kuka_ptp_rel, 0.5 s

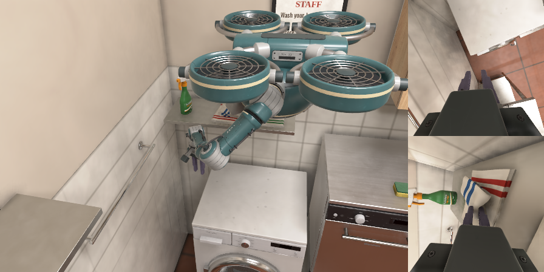R joints -38 -4 52 111 77 -46 17, 206 -409 1348, 84 -14 -53, -54 -8 -84, 12. L joints 44 35 -77 100 53 -71 -46, 298 93 1292, 6 -18 -98, -95 30 -11, 24. Torso joints 1093. Camera -40 1141 2225, 23 -79 -56, -97 -25 -5

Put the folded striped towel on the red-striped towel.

R: PTP_REL {A1 -0.02, A2 0.19, A3 0.02, A4 0.09, A5 -0.27, A6 -0.18, A7 0.56}
R: GRIP(37.9)
